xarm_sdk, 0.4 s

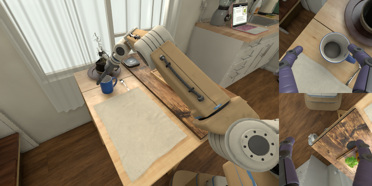R 281 40 354, 0 0 -100, 0 100 0, 126, tips 0 -74 146, 0 74 147. L 409 781 126, 6 57 -82, 99 -11 0, 96, tips 0 56 147, 0 -57 148. Camera -125 466 554, 72 14 -68, 21 -98 2
right.set_servo_cartesian([281.0, 40.5, 353.9, -179.9, -0.1, -180.0])
right.set_gripper_position(850)
right.move_thumb(0.0, -74.4, 146.1)
right.move_index(0.0, 73.6, 146.7)
left.set_servo_cartesian([408.9, 781.2, 126.2, -179.9, -35.0, 83.4])
left.set_gripper_position(650)
left.move_thumb(0.0, 55.8, 146.7)
left.move_index(0.0, -57.2, 147.7)

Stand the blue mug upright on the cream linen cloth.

right.set_servo_cartesian([281.6, 40.4, 353.8, -180.0, -0.1, -179.9])
left.set_servo_cartesian([433.9, 784.8, 86.3, -180.1, -35.3, 86.1])
left.set_gripper_position(627)
left.move_thumb(0.0, 58.1, 146.0)
left.move_index(0.0, -57.7, 146.3)
